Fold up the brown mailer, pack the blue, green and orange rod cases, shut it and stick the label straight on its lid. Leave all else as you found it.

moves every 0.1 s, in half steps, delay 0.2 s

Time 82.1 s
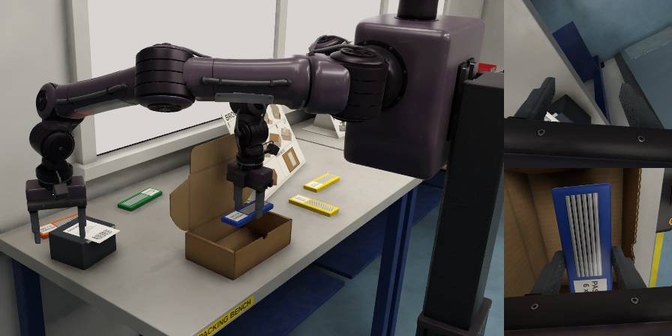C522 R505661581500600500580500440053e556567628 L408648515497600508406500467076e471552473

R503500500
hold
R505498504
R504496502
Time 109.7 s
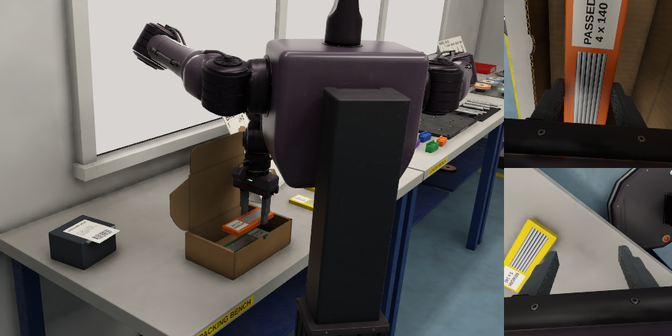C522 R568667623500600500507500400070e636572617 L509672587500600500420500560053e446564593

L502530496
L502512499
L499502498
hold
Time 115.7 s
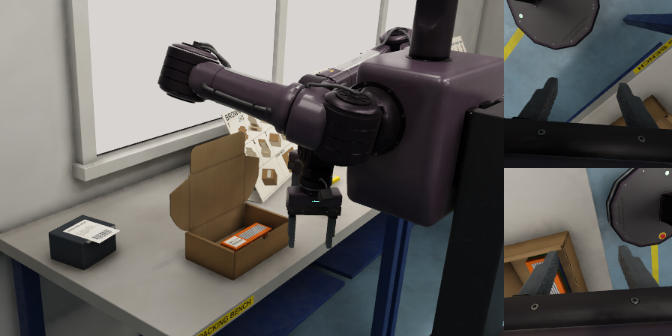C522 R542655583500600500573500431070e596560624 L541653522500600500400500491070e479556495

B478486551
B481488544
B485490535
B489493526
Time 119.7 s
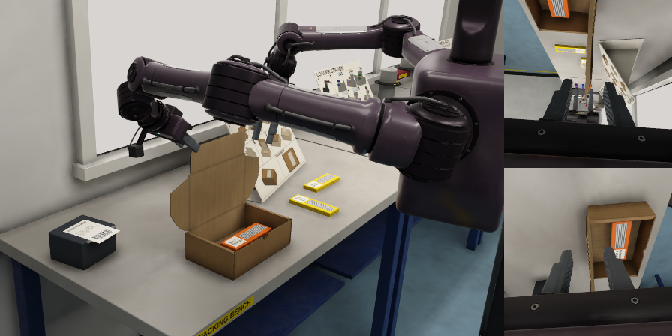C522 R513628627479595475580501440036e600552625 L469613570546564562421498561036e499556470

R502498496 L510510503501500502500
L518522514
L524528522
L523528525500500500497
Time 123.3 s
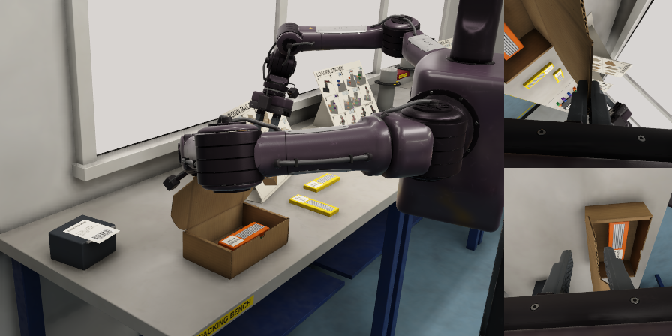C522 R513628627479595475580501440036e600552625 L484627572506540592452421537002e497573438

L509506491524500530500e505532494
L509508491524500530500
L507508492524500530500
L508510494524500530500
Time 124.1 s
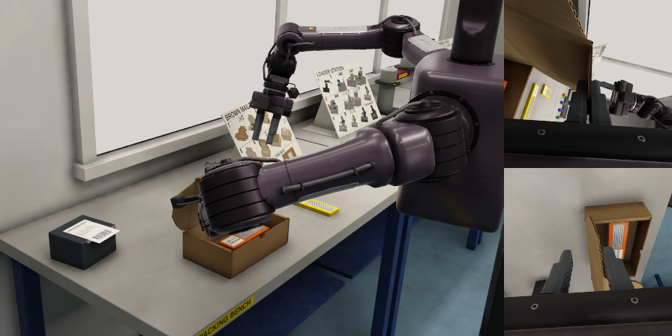C522 R513628627479595475580501440036e600552625 L486631570496506600493400506003e500588436

L505510496524500530500
L503510498523500528500
L503508498518500524533
L500498500501500502500e498500511
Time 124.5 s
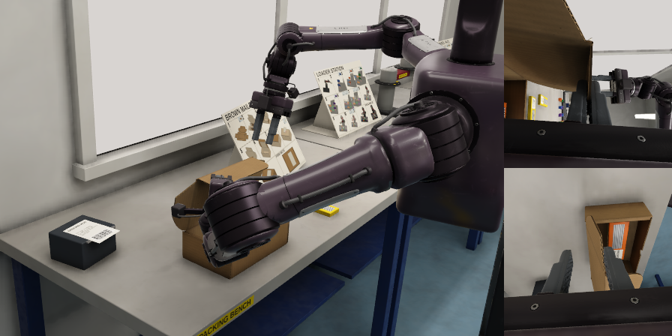C522 R513628627479595475580501440036e600552625 L487634569497488599515402488003e503597440

L497488502486500481500e488470494
L498488501480500473500e488460484
L499490498479500471500
L497488500477500472500
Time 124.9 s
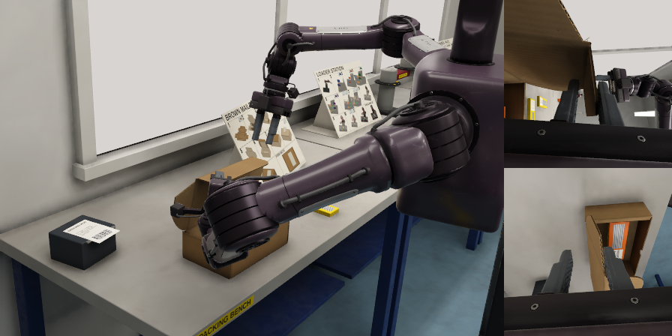C522 R513628627479595475580501440036e600552625 L486633570496494600506400494035e501593439

L496488501477500472500
L496486501477500472500
L497486500477500472500
L496486501479500471500
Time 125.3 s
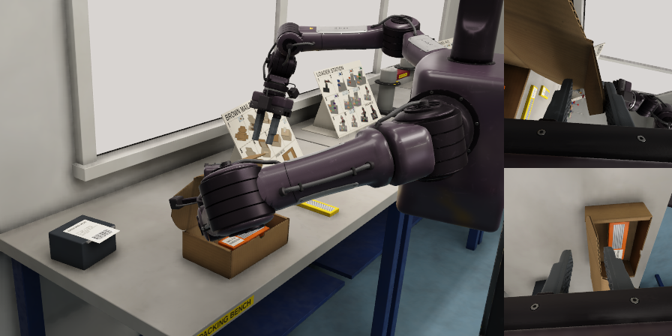C522 R513628627479595475580501439036e600552625 L485631571497512599485402512036e500585436

L496486498478500474500
L498482477479500478500
L498480457477500482500e501454477
L497484452474498482500
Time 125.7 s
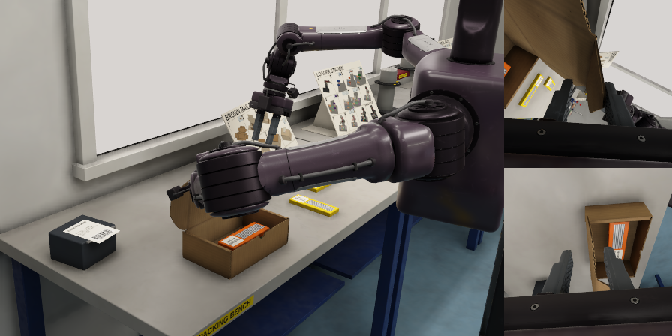C522 R513628627479595475580501440036e600552625 L484627568501531595464412529036e499577433

L496488461471498481500
L491494467470498482500
L484498472470496482500
L479502478469494481500
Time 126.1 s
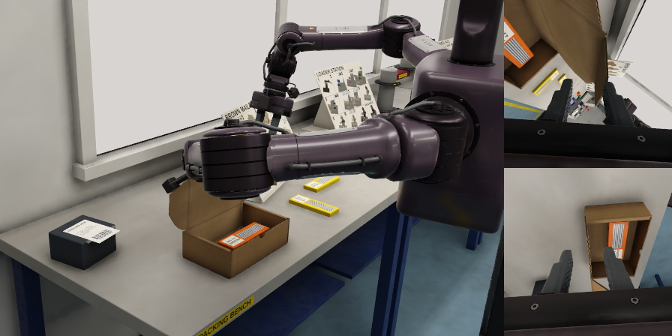C522 R513628627479595475580502440036e600552625 L483625560504548587453424544036e500568429

L474506484469494481500
L471510491470494482500
L471514494468492484500
L472514496468490486500
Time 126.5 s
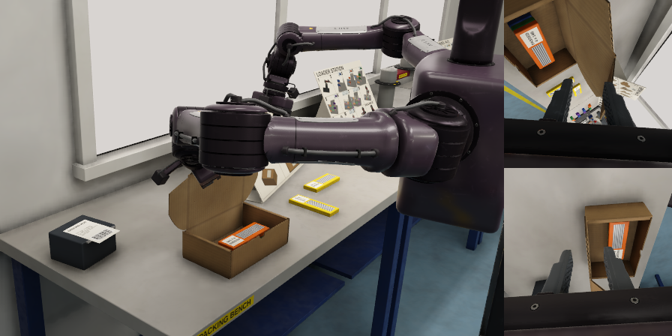C522 R513628627479595475580501440036e600552625 L476627557509567574441444558036e498561436

L472514496468490486500
L472514496468490486500e497472581
R502500496 L472512496469490488500
R503512490501500502500 L471512494467488489500
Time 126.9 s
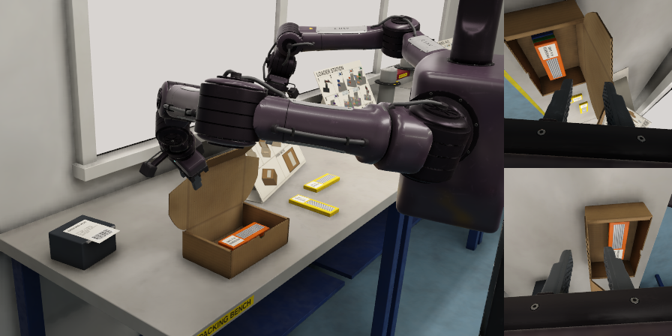C522 R513628627479595475580501439036e600552625 L469631556513583554430470564036e497556451

R504522485502500503500 L471514494467486489500
R503526483502500503500 L471512494467486492500
R502522486502500503500 L475510493470488492500
R503512490e497500500 L488504497
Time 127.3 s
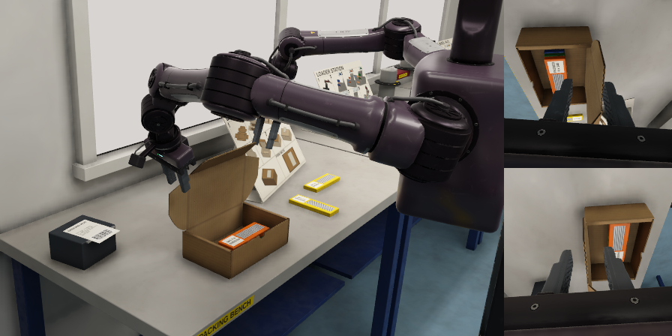C522 R513633625478595476579503439036e602554626 L463634556515592535422489562036e500552471

R502502493 L499500496496498501500
L501498492
hold
hold
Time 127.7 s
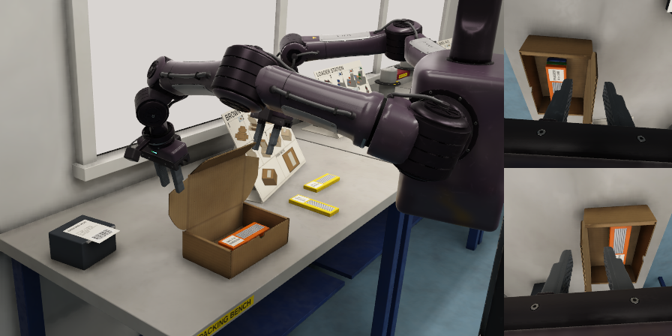C522 R513634624477594477580504440036e603554626 L461634556516594529420495560036e502552478

hold
hold
L504500495
L505500494
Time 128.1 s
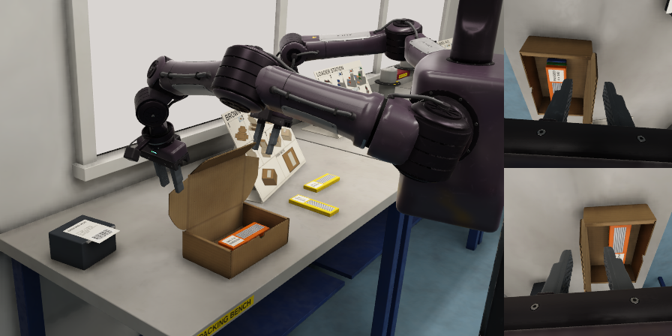C522 R513634624477594477580504440036e603554626 L461634556516594529420495560036e502552479

hold
hold
hold
R502500499 L500502497
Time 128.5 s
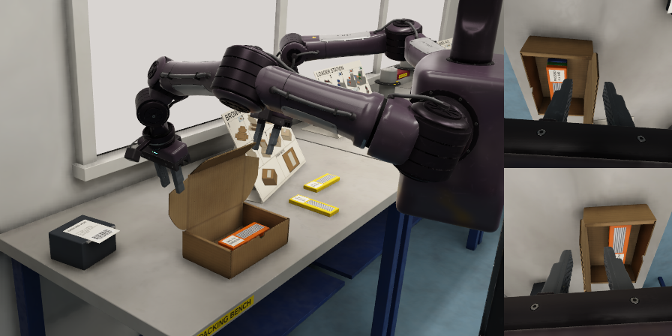C522 R513634624477594477580504440036e603554626 L461634556516594529420495560036e502552478

R493510500499502498500 L495512506498498497500
R484522502498504497464 L490522517496498495464
R482532499498504497500 L496530518
R489534491 L504534512
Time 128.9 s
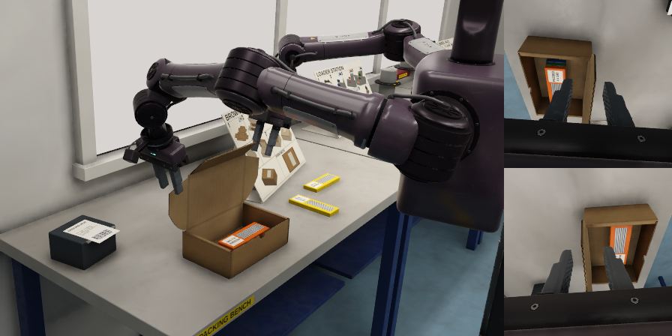C522 R511637625478595476579503438036e599555625 L459637558517595527420497560036e504556485

R497520490 L507522500
L508504494
R504496495
hold
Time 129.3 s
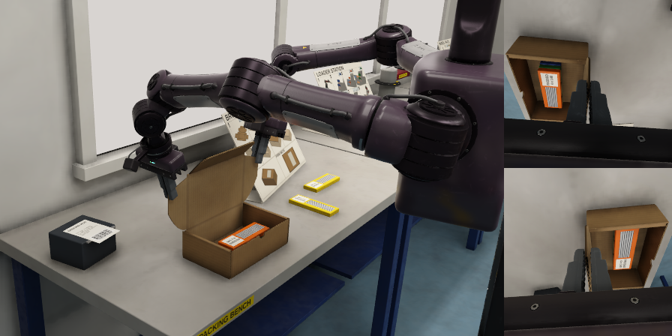C522 R509642624478595476578502438002e597557625 L459642560518595527420498560002e505559487

hold
hold
hold
hold
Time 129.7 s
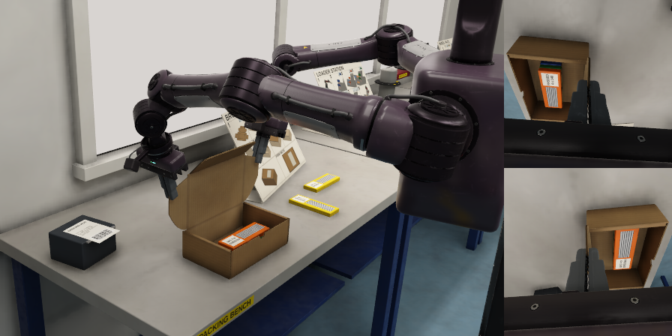C522 R509642624478594476578502438002e597557625 L460642560518595527420498560002e505559488

R502494493 L503494490
hold
hold
hold
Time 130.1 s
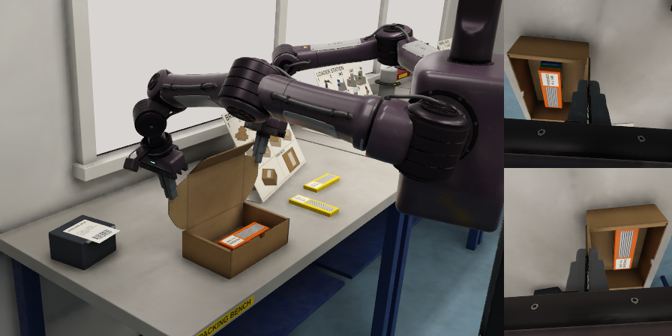C522 R509642624478594476578502438002e597557625 L460642560517595527420497560002e504559487

R509498491500514500504 L509500489502484499504
R513496488500530500500 L515500487502470499500
R515494484501534502500 L518498484502466499500
R514494482501534502500 L519498486502466499500
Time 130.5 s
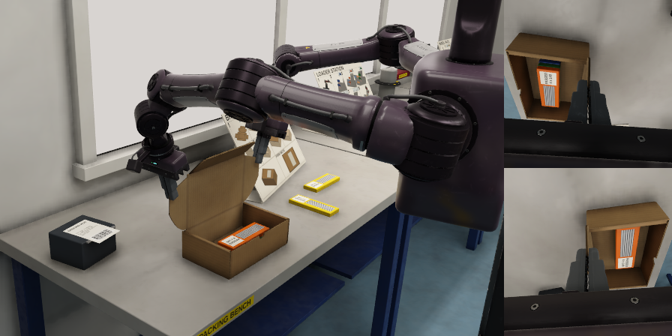C522 R510642623475594478571502429002e601558626 L461642559514595529414497550002e502558481

R513498483498534501500 L518500487502466499500
R511500485498534501500 L519500489502466499500
R510498483500534503500 L519500491503466500500
R510498483500534503500 L519500491504466499500
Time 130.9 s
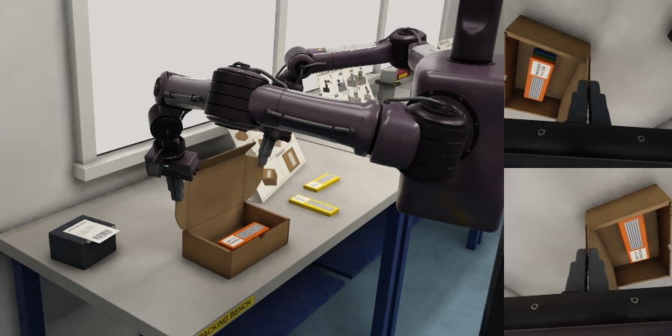C522 R513642620469594486550503413002e608561628 L464642557506594533404497526002e498560470

R510496480500534503500e508502501 L521500492504466499500
R510498480500534503500e506500501 L521500495504466499500
R509498481501534504500 L521500495506466501500
R506500481501534504500 L519500496504468502500e499502488
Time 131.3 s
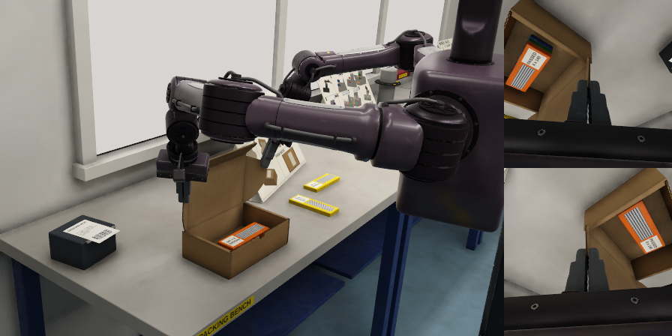C522 R515642616464593496522505403002e612561629 L469642556494593536400495496002e496562462

R505500479501534504500 L520500497506468501500
R506500478501534504500 L520502497506466501500
R505500479499534506500e486494498 L520502497506466501500
R505500479499534506500e479498498 L519502499506468501500
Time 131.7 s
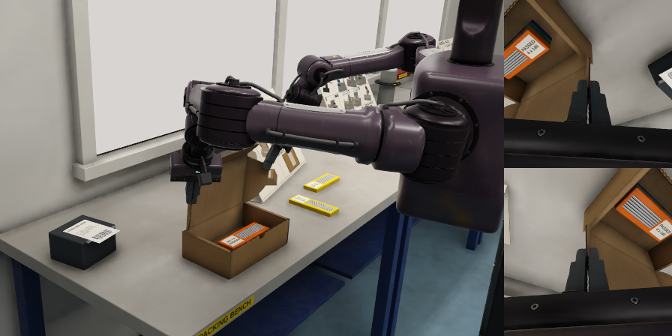C522 R516643612460592506499506400002e613563629 L472643556484592536404494474002e496563459

R503500478499534506500e476504498 L520502500508468501500
R503502478500534507500e478502497 L520504500508466501500
R502502479500534507500e469502495 L518504501508466501500
R500500480500534507500e465498493 L518502501508466501500
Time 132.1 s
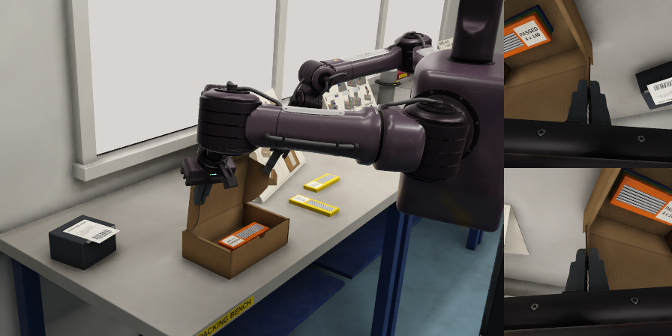C522 R516643608459590517473505404002e610563629 L476643557474590536414495449002e496565459

R500502480499532508500 L520504503508466501500
R500502480500532510500 L518504504510468503500
R499502478500534510500 L518504504511468502500
R500504480501532512500 L517506503512470503500
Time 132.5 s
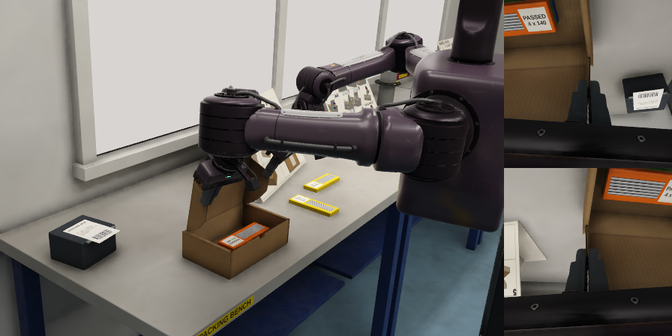C522 R516644604458587527449502414002e603563627 L480644558463587533430497429002e496568463

R509512481507518517500 L518514494515482511500
R519518481514506522500 L521520485519494519500
R523520481514502519500 L523524481516498518500
R523522481509500513500 L522524479512500513500
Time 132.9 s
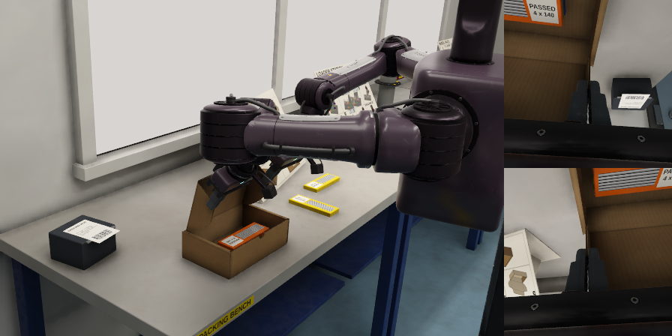C522 R517647601452579539437499423002e598566626 L484647558451579537441501419002e496572462

R518526484507500512500 L519530481510500510500e499510486
R517532485507500510500e507538500 L517534485507500510500
R515536487507500510504e515540504 L515538487507500510504
R513538488505500511500e515522504 L513538488509502509500
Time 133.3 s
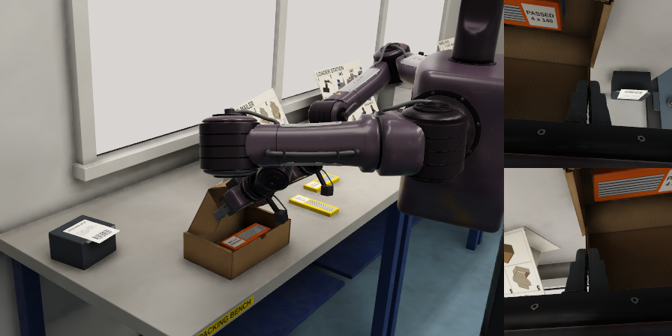C522 R522653597442568546437498423002e598572626 L488653554441567545441502419002e496575459

R512538489507498510500e497496500 L510540490509502509500
R510534493506498508500e477476492 L509536491506500508500
R505522496502500503500e476482495 L504524495502500503500
Re492496499 Le500504503
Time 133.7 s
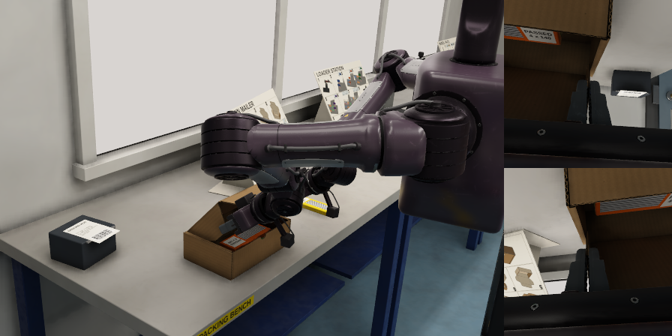C522 R524660595437559549437498422002e597573626 L491660553436559549441503419002e496575460

Re505506504
Re509510506
Re509510506
Re510508503
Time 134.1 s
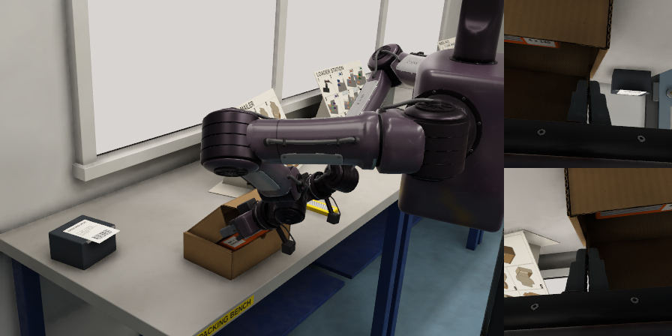C522 R524660595436558550437498422002e595571625 L491660553436558550441503420002e496574461

Re509508506
Re508508504
Re508508504
Re508508504
Re508508504 L499508498498500497500
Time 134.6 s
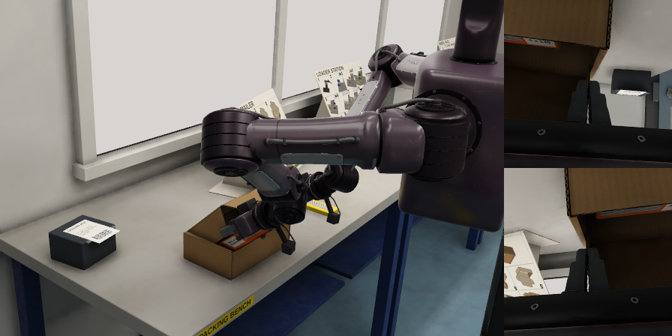C522 R524660595436558550437498422002e595571625 L491660553436558550441503420002e496574461

R500506500498500497490e508508504 L498508497498500497516
Re509508506
hold
L499506498
hold
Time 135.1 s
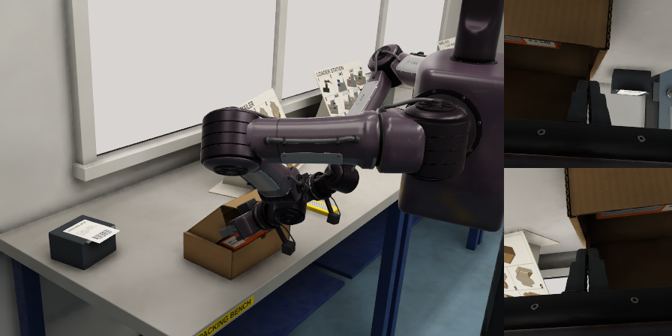C522 R524660595436558550437498422002e595571625 L491660552435558550440503420002e496573461

R500504500
L502500499498500497500
L511490487493500490500
L517478475487500485500
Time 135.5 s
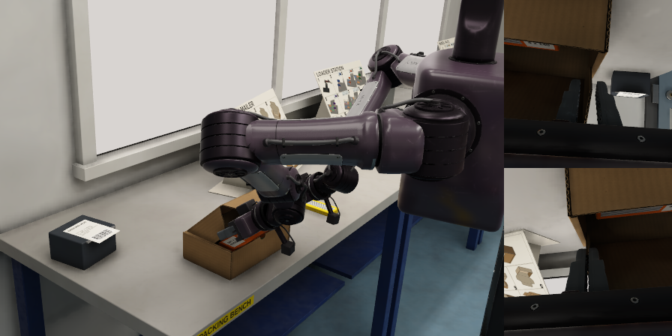C522 R524660595436558550437498422002e596572625 L491661552436559549441503420018e496574460

L497478462482500479500
L476488453480500473500e500494456
L460494452479500471500e500480466
L455490456477502475540e498476474
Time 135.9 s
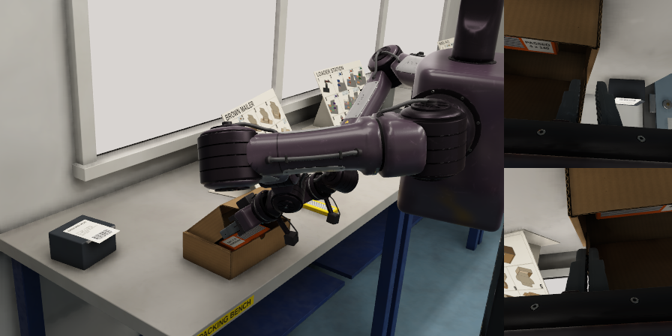C522 R524660595436558550437498422002e596572625 L491658546446572542441502419018e496577450

L474476472483514490540e499470478
L497462490489528505540
L505458496491532511540
L506456501492534513540
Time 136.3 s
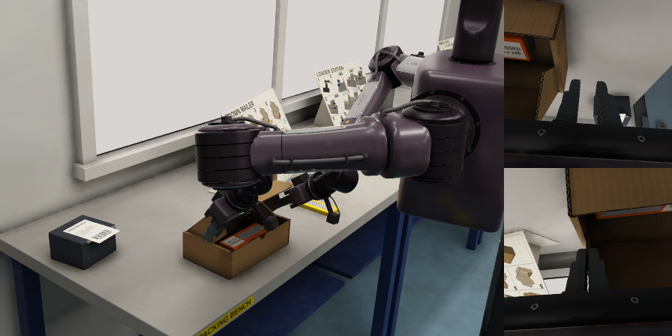C522 R524660595436558550437498422002e596572625 L484654538458584535435499424018e496571444

L506456501493534515534
L507456502493532515500
L512458506493532515500
L515460511493532515500e502474496
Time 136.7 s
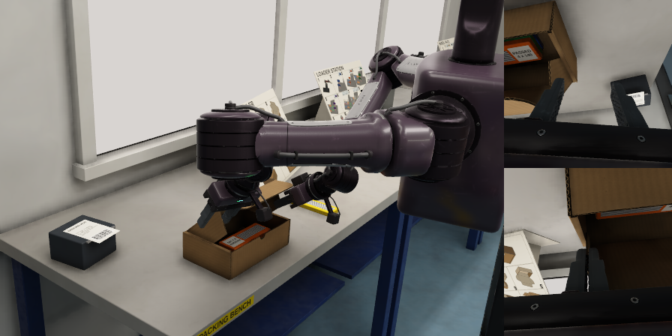C522 R524660595436558550437498422002e596572625 L485643538459581541417485447067e497565439

L519466519492532516500e500474510
L523472525492532516500
L527478530493532518500
L526484533496532518500
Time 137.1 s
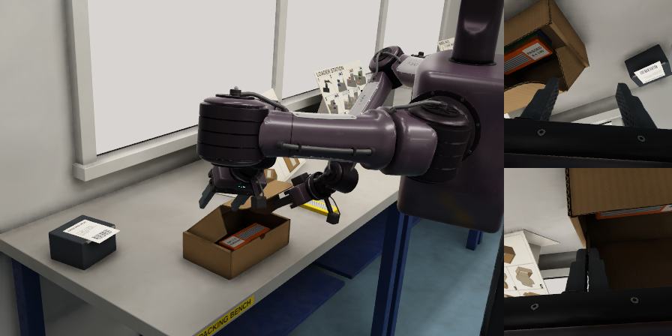C522 R524660595436558550437498422002e596573626 L489636542461579547409472470067e497560440

L528490534495532516500
L528492534493530518500
L528492534494530519500e498488531
L528492534495530521500e500486530
